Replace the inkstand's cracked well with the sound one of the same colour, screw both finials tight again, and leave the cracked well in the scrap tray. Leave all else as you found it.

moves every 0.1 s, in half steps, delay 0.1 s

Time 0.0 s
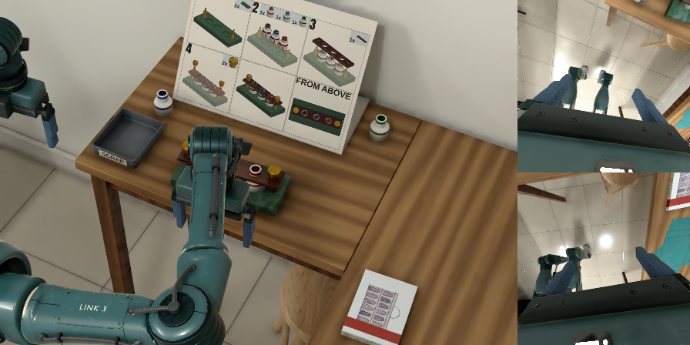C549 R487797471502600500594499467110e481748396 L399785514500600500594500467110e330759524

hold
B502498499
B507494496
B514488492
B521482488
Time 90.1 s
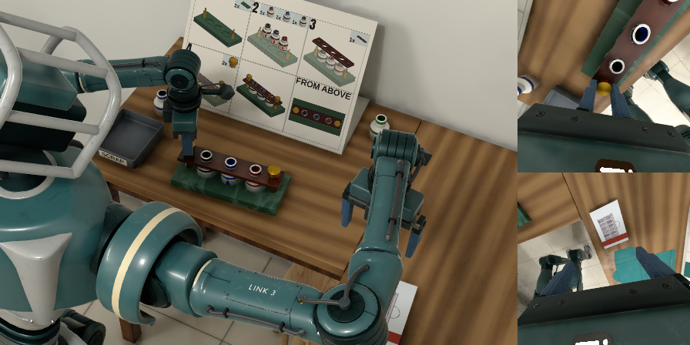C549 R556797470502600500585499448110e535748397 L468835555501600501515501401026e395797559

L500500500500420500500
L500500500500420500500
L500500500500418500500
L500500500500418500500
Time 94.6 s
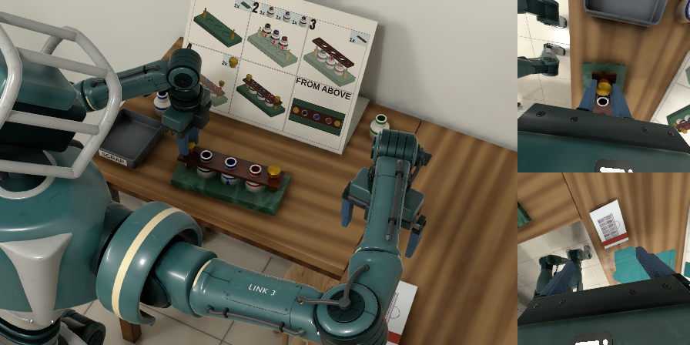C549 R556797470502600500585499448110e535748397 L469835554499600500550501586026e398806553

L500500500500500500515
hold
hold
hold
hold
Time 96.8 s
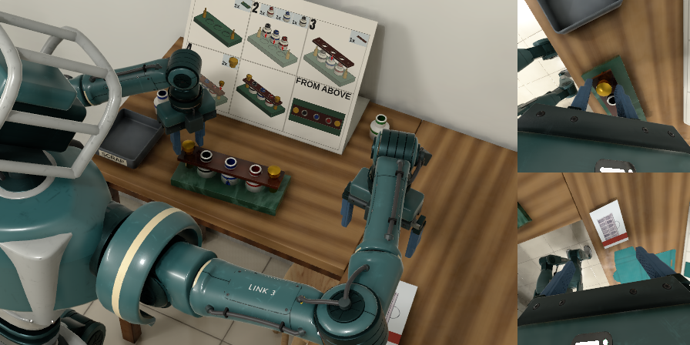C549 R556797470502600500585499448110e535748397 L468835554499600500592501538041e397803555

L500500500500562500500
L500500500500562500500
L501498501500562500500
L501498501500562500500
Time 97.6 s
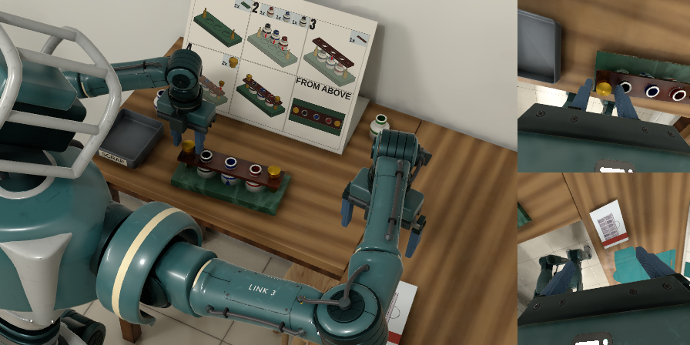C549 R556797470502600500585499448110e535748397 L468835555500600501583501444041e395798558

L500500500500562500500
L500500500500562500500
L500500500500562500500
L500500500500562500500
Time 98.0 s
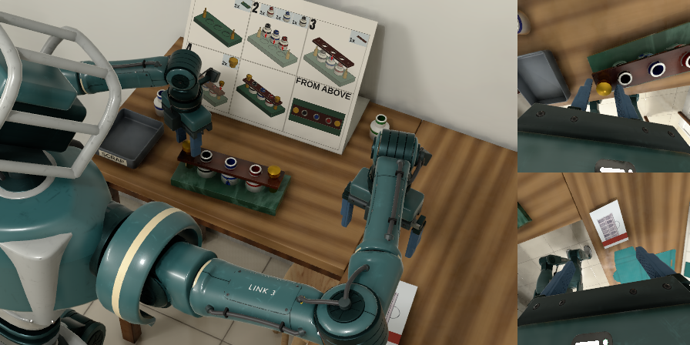C549 R556797470502600500585499448110e535748397 L468835555501600502554501416041e395796560

L500500500500562500500
L500500500500564500500
L500500500500562500500
L500500500500562500500
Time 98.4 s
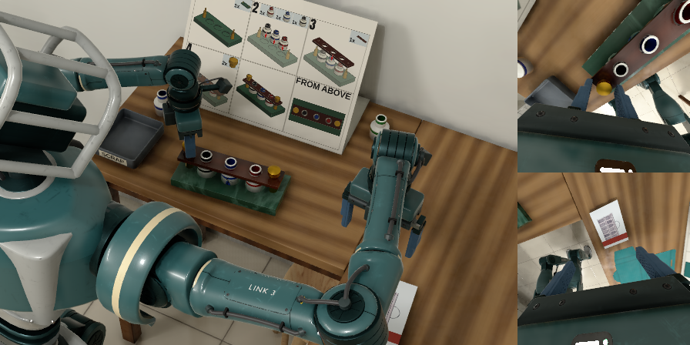C549 R556797470502600500585499448110e535748397 L468835555501600501510501400041e394794560

L500500500500562500500
L500500500500562500500
L500500500500562500500
L500500500500548500500
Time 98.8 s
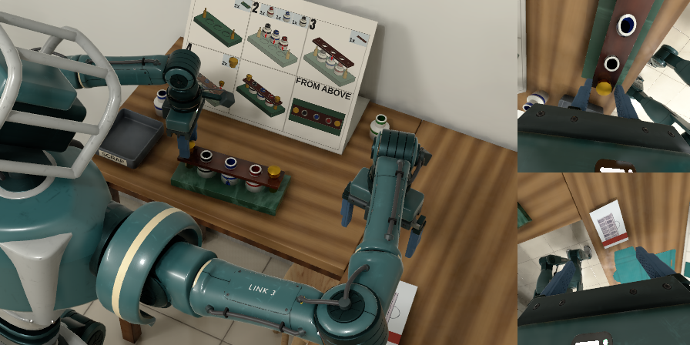C549 R556797470502600500585499448110e535748397 L468835555502600501464501407041e394792561

L500500500500524500500
hold
hold
hold
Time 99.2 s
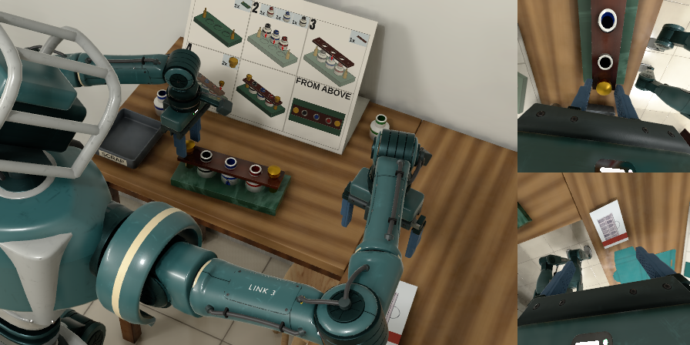C549 R556797470502600500585499448110e535748397 L468835555502600500450501414041e394791561

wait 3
L500500500500500500497
hold
L500500500500500500497
hold
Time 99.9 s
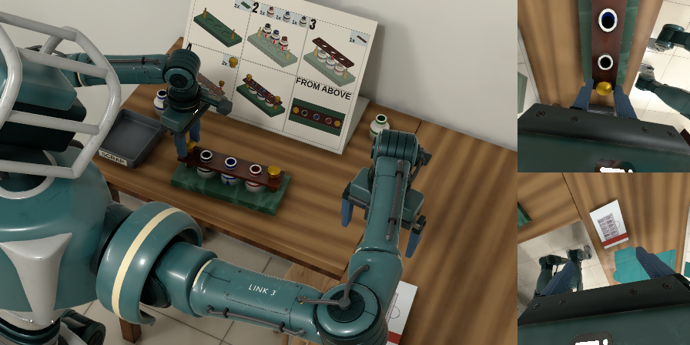C549 R556797470502600500585499448110e535748397 L468835555502600500450501414035e394791561

L500500500500500500497
hold
L500500500500500500497
hold
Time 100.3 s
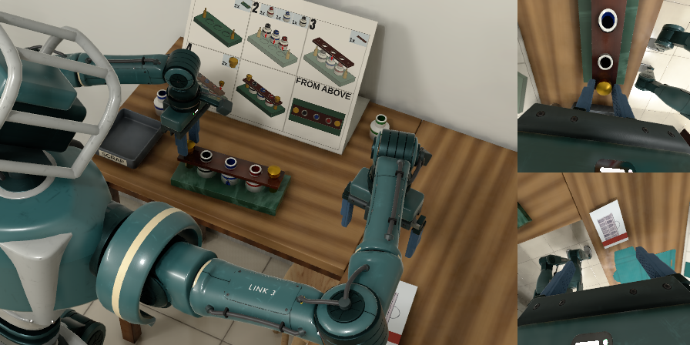C549 R556797470502600500585499448110e535748397 L468835555502600500450501414029e394791561

L500500500500500500497
hold
L500500500500500500497
hold
L500500500500500500497
L500500500500500500497
L500500500500500500497
hold
L500500500500500500497
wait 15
L500500500500482500500
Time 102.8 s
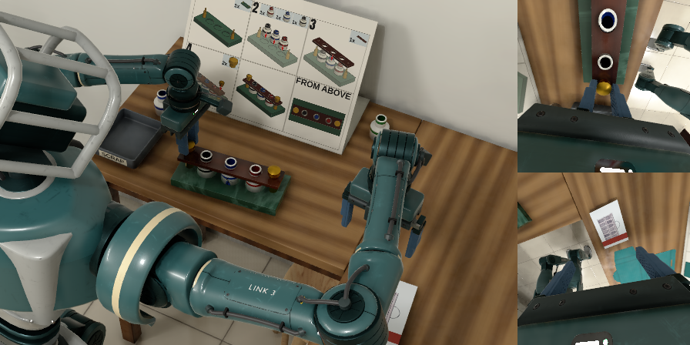C549 R556797470502600500585499448110e535748397 L468835555502600500450501414026e394791561

L500500500500450500500
L500500500500428500500
L500500500500420500500
L500500500500420500500
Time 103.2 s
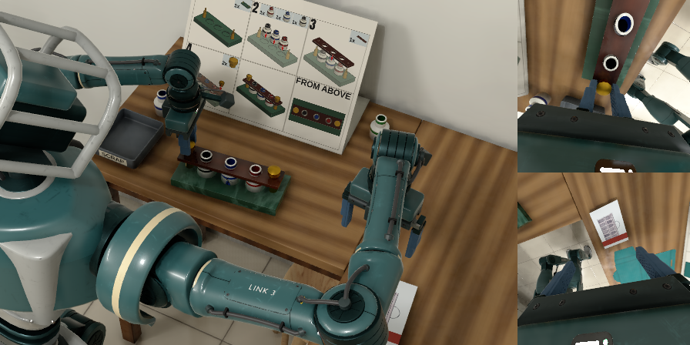C549 R556797470502600500585499448110e535748397 L468835555501600501486501401026e394794560

L500500500500420500500
L500500500500420500500
L500500500500420500500
L500500500500420500500
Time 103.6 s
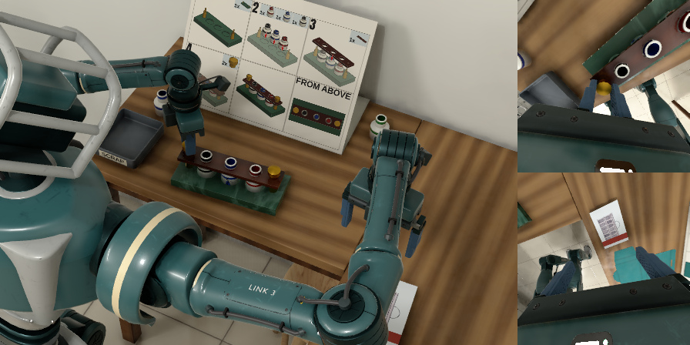C549 R556797470502600500585499448110e535748397 L468835555501600502544501410026e395797559

L500500500500418500500
L500500500500420500500
L500500500500420500500
L500500500500420500500
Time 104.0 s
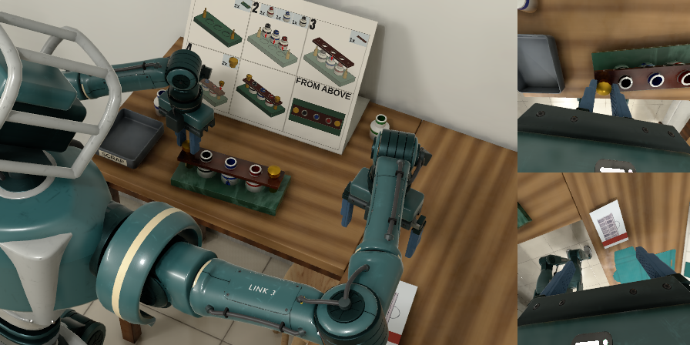C549 R556797470502600500585499448110e535748397 L468835554500600502587501450026e396801556

L500500500500420500500
L500500500500420500500
L500500500500420500500
L500500500500420500500
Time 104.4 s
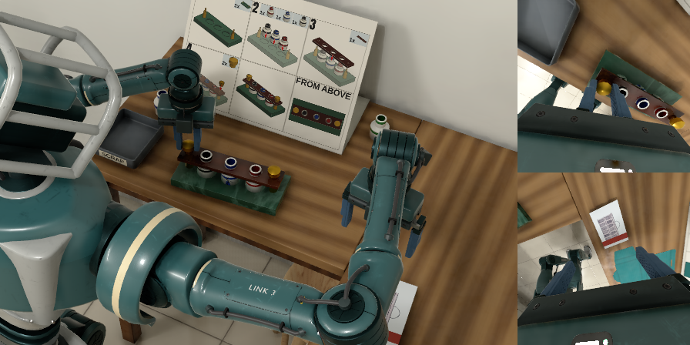C549 R556797470502600500585499448110e535748397 L468835554499600501600501508026e398805554

L500500500500418500500
L500500500500420500500
L500500500500420500500
L500500500500420500500
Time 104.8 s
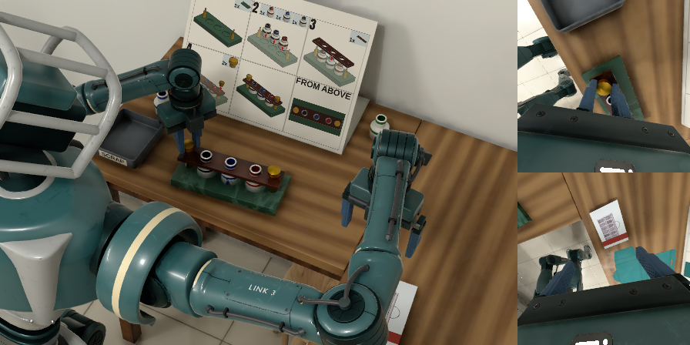C549 R556797470502600500585499448110e535748397 L468835554499600500578501563026e400809550

L500500500500438500500
L500500500500470500500
hold
hold
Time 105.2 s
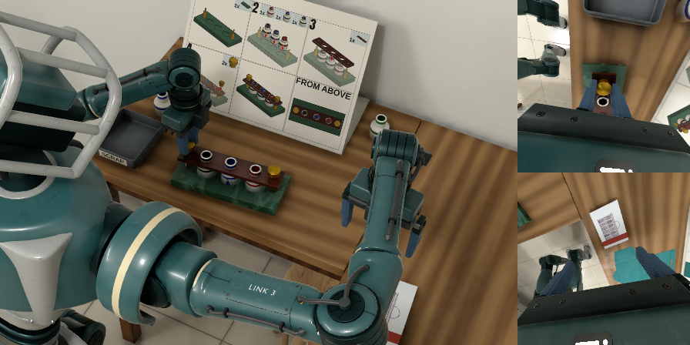C549 R556797470502600500585499448110e535748397 L469835554499600499550501586026e400810549

L500500500500500500500
hold
L500498500e497492508
hold
Le495490510
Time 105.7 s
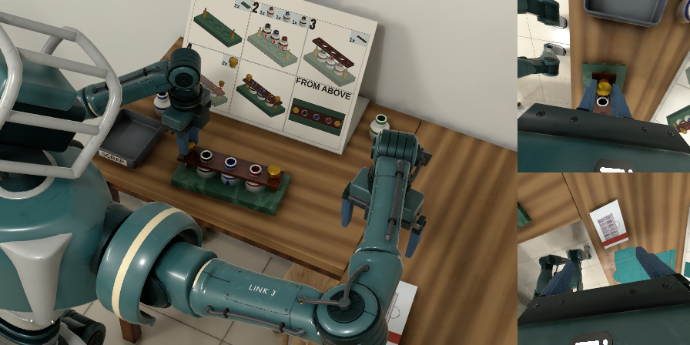C549 R556797470502600500585499448110e535748397 L469835554499600499550501586026e399809550

L500496500
Le498490507
L500498500
L500498500e498490507
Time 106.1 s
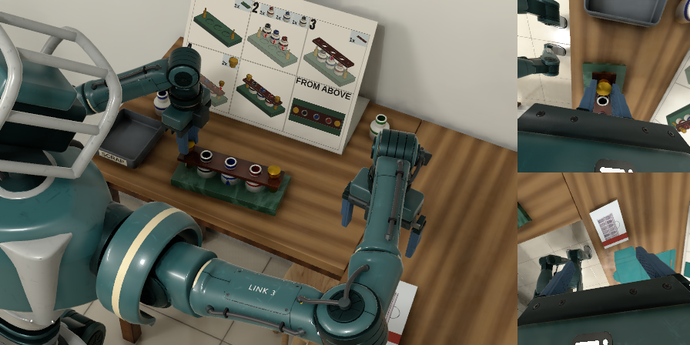C549 R556797470502600500585499448110e535748397 L469835554499600499550501586026e399808551

hold
L500496500e497490508
hold
hold
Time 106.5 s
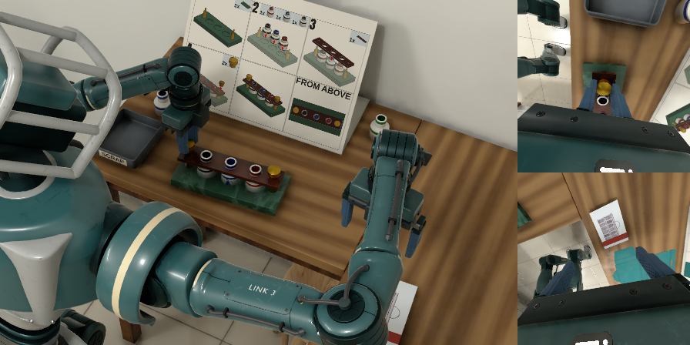C549 R556798470502600500585499448110e535748397 L469834554499600499550501586026e398806553

L500498500
Le498494504
hold
hold
hold
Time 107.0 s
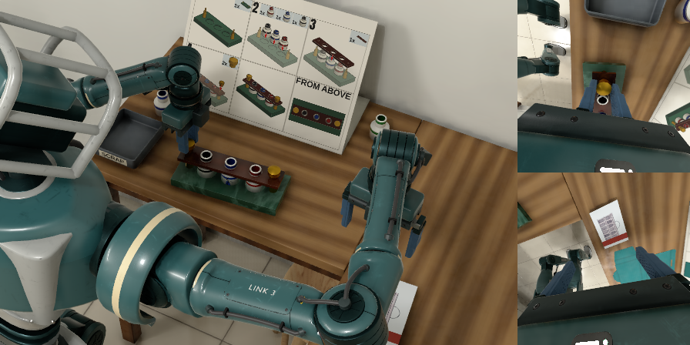C549 R556797470502600500585499448110e535748397 L469834554499600499550501586026e398805553

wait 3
L500502500
hold
L500504500
hold
L500504500
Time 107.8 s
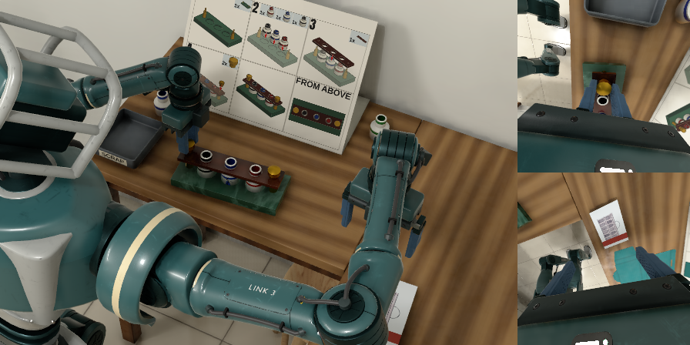C549 R556797470502600500585499448110e535748397 L469835554499600499550501586026e398806553

hold
L500502500
hold
hold
L500500500500500500515
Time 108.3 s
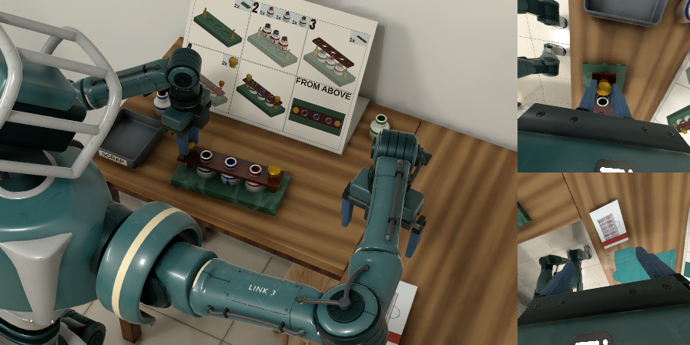C549 R556797470502600500585499448110e535748397 L469835554499600499550501586026e398806553

hold
hold
hold
hold
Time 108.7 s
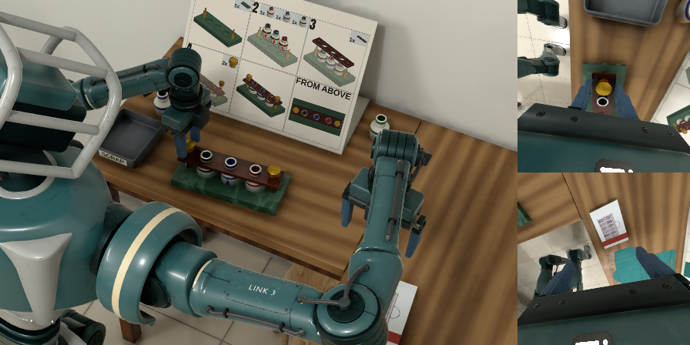C549 R556797470502600500585499448110e535748397 L469835554499600499550501586041e398806553

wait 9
L500500500500500500497
hold
L500500500500500500497
hold
L500500500500500500497
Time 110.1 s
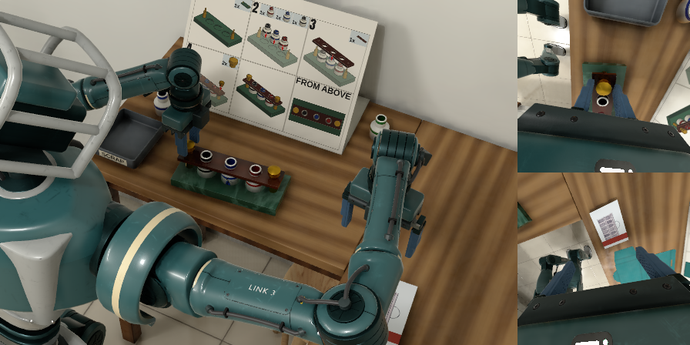C549 R556797470502600500585499448110e535748397 L469835554499600499550501586035e398806553

hold
L500500500500500500497
hold
L500500500500500500497
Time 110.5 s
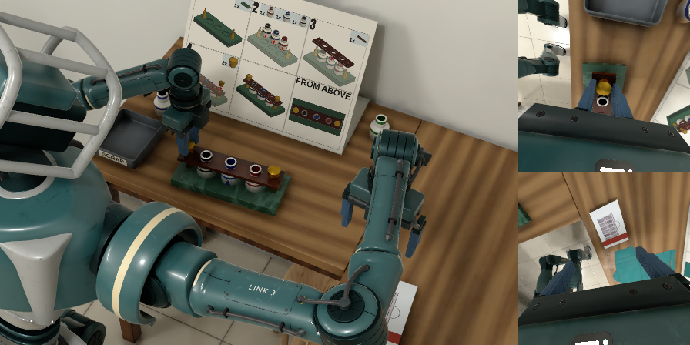C549 R556797470502600500585499448110e535748397 L469835554499600499550501586029e398806553

hold
L500500500500500500497
hold
L500500500500500500497
L500500500500500500497
L500500500500500500497
hold
hold
L500500500500500500497
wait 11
L500500500500500500515
hold
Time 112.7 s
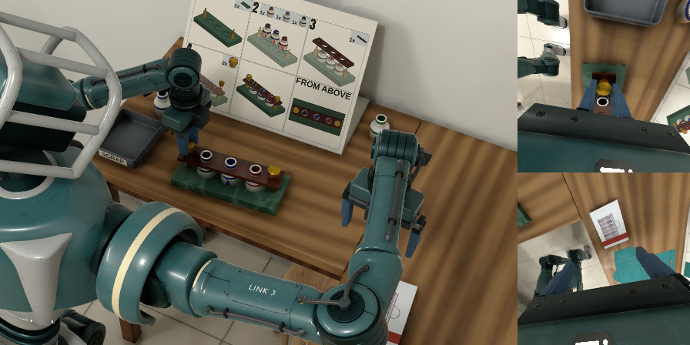C549 R556797470502600500585499448110e535748397 L469835554499600499550501586029e398806553

hold
hold
hold
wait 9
L500500500500514500500
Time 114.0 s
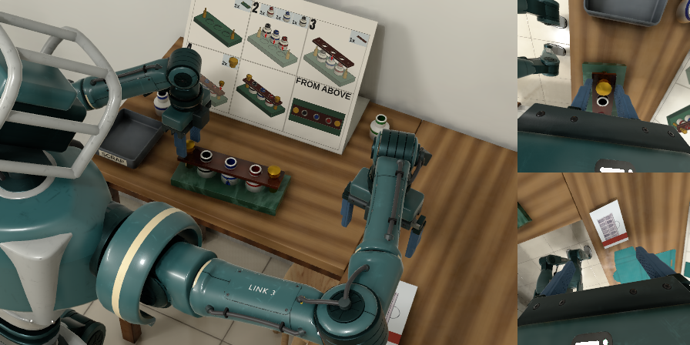C549 R556797470502600500585499448110e535748397 L469835554499600499550501586041e398806553

L500500500500538500500
L500500500500556500500
L500500500499562499500
L500500500499562499500
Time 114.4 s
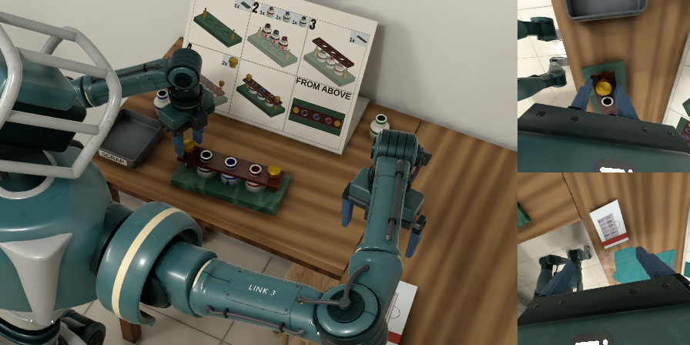C549 R556797470502600500585499448110e535748397 L469835554499600500578501563041e397804555

L500500500500562500500
L500500500500564500500
L500500500499562499500
L499500501499562499500
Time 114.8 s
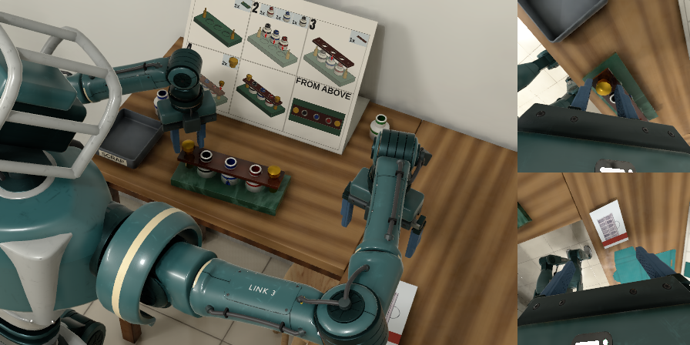C549 R556797470502600500585499448110e535748397 L468835554499600500598501521041e396801556

L500500500500562500500
L500500500500562500500
L500500500500562500500
L500498500499562499500
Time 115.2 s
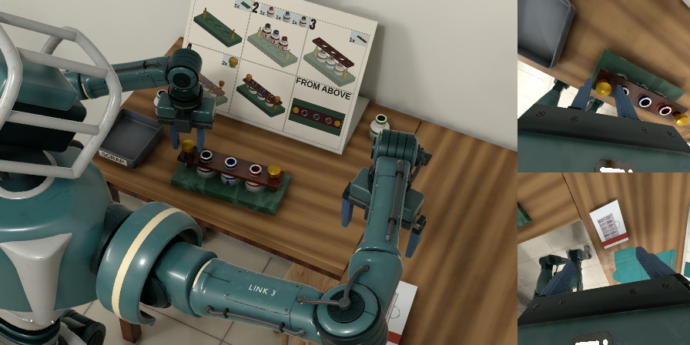C549 R556797470502600500585499448110e535748397 L468835554499600500597501475041e396799558

L501498499499562499500
L500500500500562500500
L500502500500562500500
L500500500500562500500
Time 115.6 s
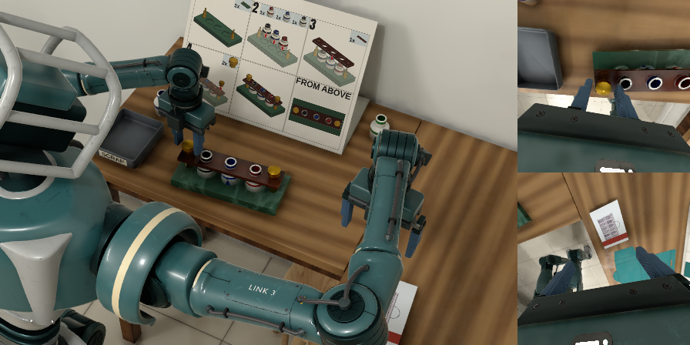C549 R556797470502600500585499448110e535748397 L468835554500600500576500434041e395797559

L500500500500562500500
L500500500500564500500
L500500500499564499500
L501500501499562499500
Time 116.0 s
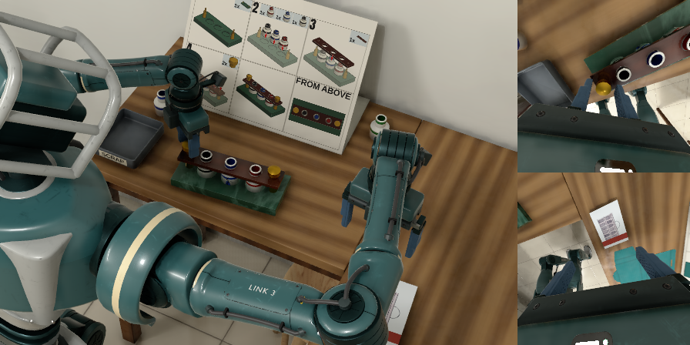C549 R556797470502600500585499448110e535748397 L468835555500600499532499405041e395795560

L501500501500562500500
L500500500500562500500
L499500499500562500500
L500500500500562500500
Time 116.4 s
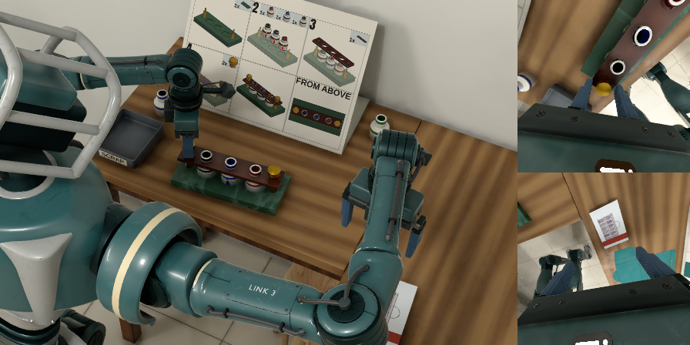C549 R556797470502600500585499448110e535748397 L468835555500600499492499400041e395793561

L500500500500562500500
L500500500499562499500
L500500500499548499500
L499500501500524500500
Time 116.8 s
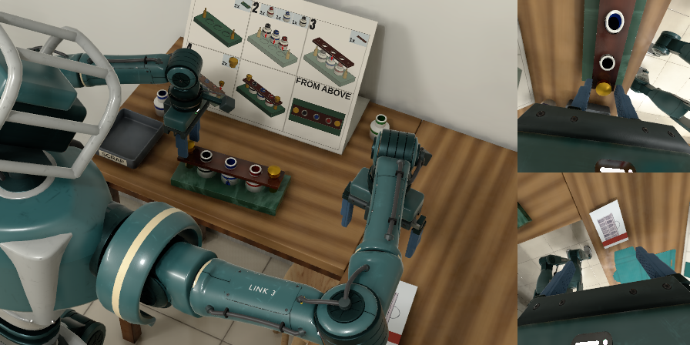C549 R556797470502600500585499448110e535748397 L468835555500600499452499413041e394791561

hold
hold
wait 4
L500500500500500500497
hold
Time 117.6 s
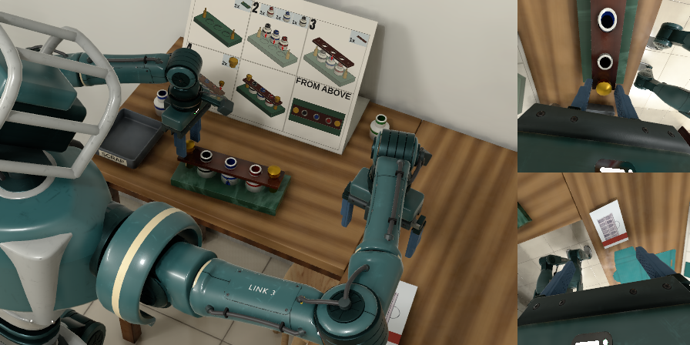C549 R556797470502600500585499448110e535748397 L468835555500600499449499414041e394791561

L500500500500500500497
hold
L500500500500500500497
hold
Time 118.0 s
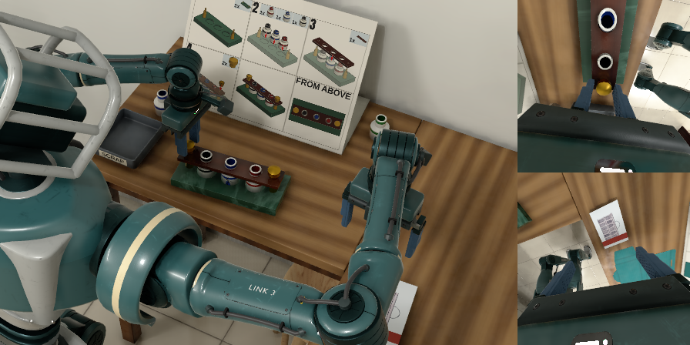C549 R556797470502600500585499448110e535748397 L468835555500600499449499414032e394791561

L500500500500500500497
hold
L500500500500500500497
hold
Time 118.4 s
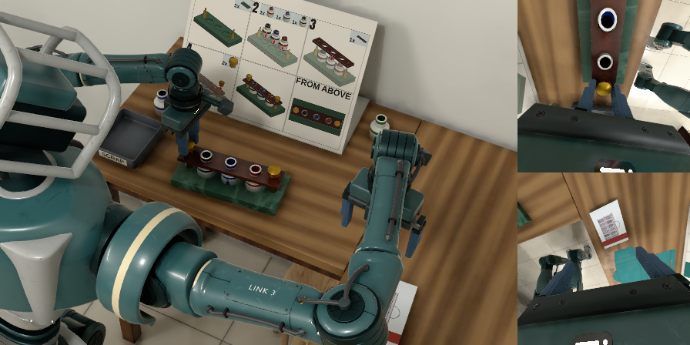C549 R556797470502600500585499448110e535748397 L468835555500600499449499414026e394791561

L500500500500500500497
hold
L500500500500500500497
L500500500500500500497
L500500500500500500497
hold
L500500500500500500497
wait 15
L500500500500492500500
L500500500500480500500
L500500500500472500500
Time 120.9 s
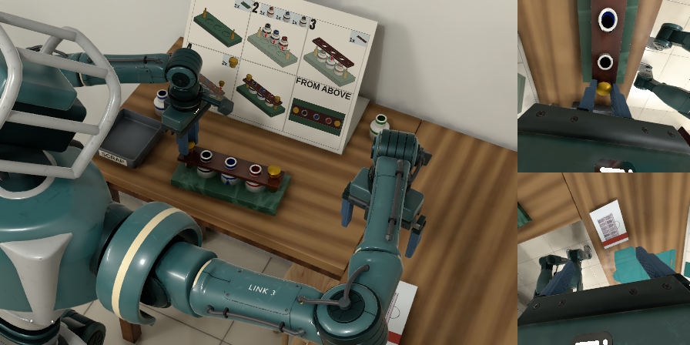C549 R556797470502600500585499448110e535748397 L468835555500600499453499412026e394792561

L500500500500470500500
L500500500500468500500
L500500500500468500500
L500500500500470500500
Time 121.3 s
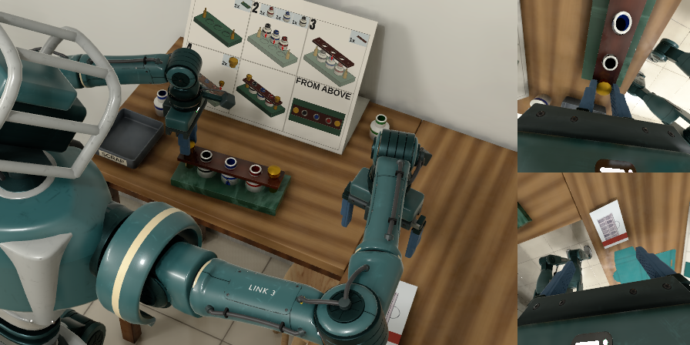C549 R556797470502600500585499448110e535748397 L468835555500600499475499403026e394793561

L500500500500470500500
L500500500501468501500
L500500500501468501500
L500500500500470500500
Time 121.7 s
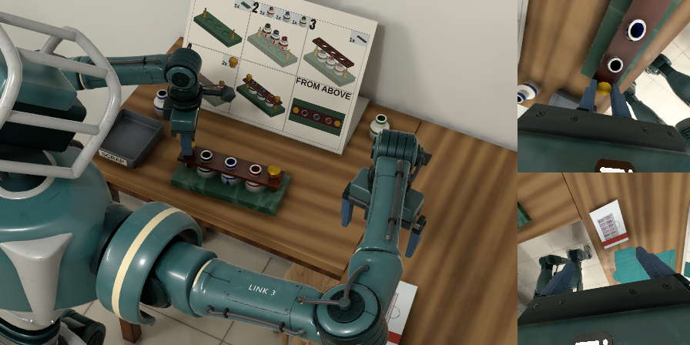C549 R556797470502600500585499448110e535748397 L468835555500600500498500400026e395794560

L500500500500470500500
L500500500500470500500
L501500499500470500500
L501500499500470500500
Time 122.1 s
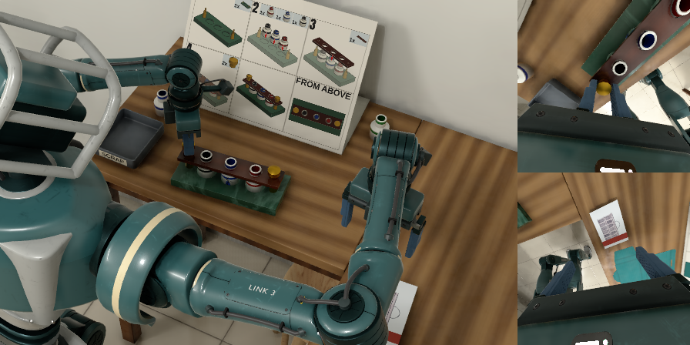C549 R556797470502600500585499448110e535748397 L468835555500600500520500402026e395795560

L500500500500468500500
L500500500500468500500
L500500500500470500500
L500500500500476500500
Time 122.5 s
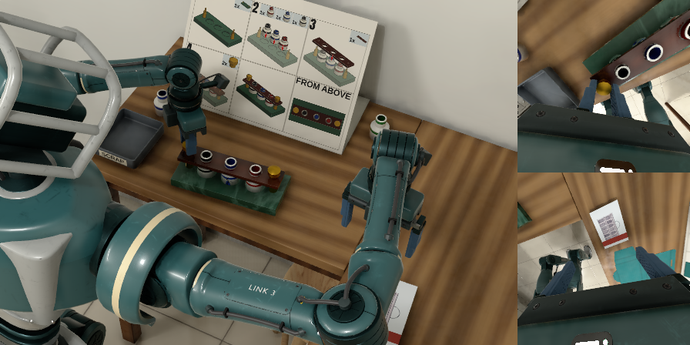C549 R556797470502600500585499448110e535748397 L468835555500600500542500409026e395797559

hold
hold
hold
L500500500500484500500
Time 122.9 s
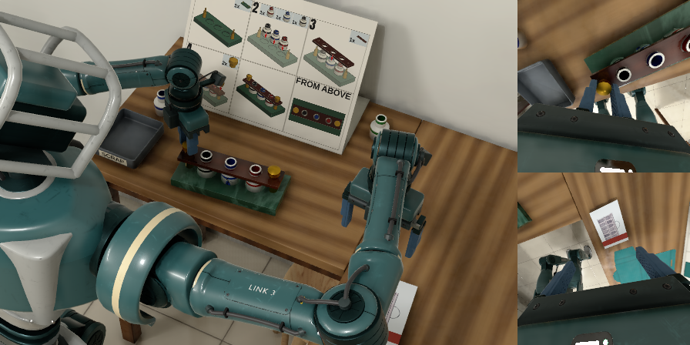C549 R556797470502600500585499448110e535748397 L468835555500600500549500413026e395797559

L500500500501454501500
L500500500500432503500
L500500500499424501500
L500500500500424500500
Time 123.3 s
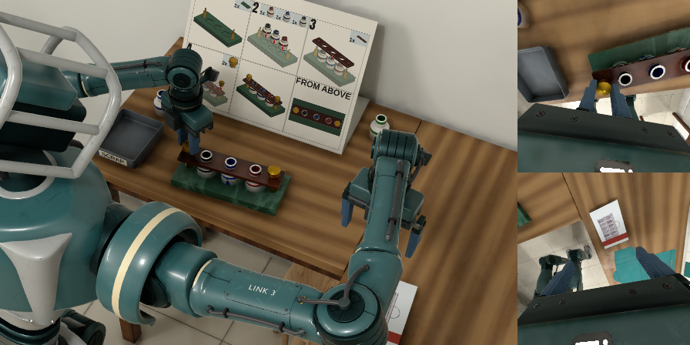C549 R556797470502600500585499448110e535748397 L468835555499600499577500436026e396800557

L501500499501424501500
L501500499501426501500
L500500500500426500500
L500500500500426500500
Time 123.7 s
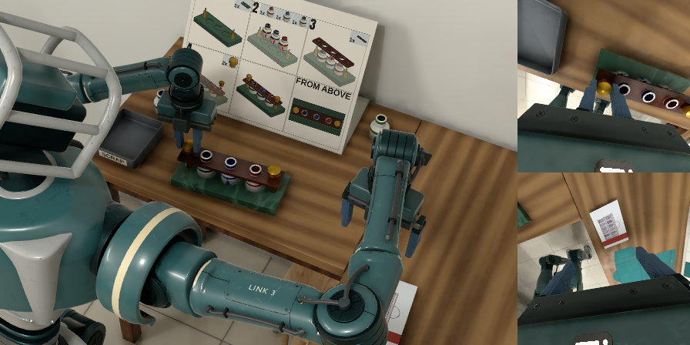C549 R556797470502600500585499448110e535748397 L468835554499600499599501487026e397803555

L500500500501426501500
L500500500501424501500
L501500501503424500500
L500500500501426501500
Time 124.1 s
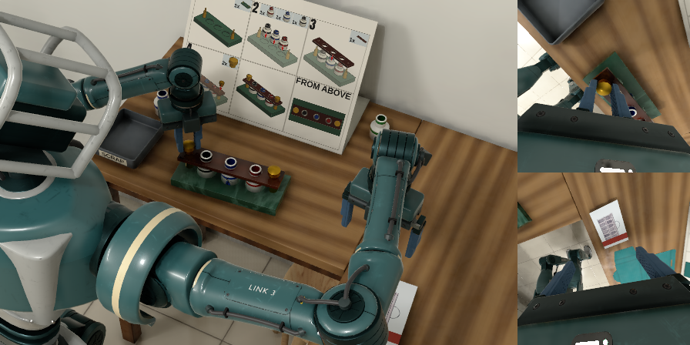C549 R556797470502600500585499448110e535748397 L469835554499600500588501548026e399807552

L500498500500426500500
L500498500500426500500
L501500499500442500500
L500500500501472501500
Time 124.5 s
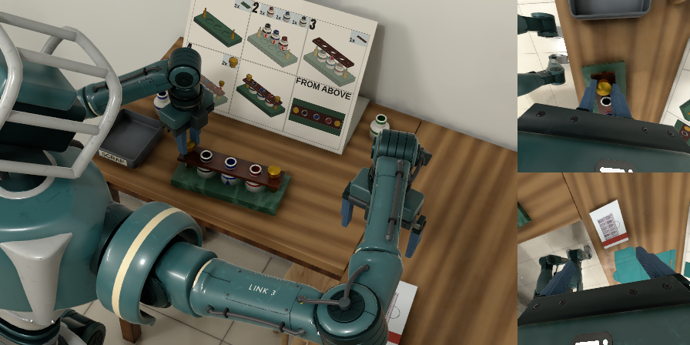C549 R556797470502600500585499448110e535748397 L469835554499600499557502582026e400810549

hold
L500500500500500500500
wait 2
L500498500
Le495490510
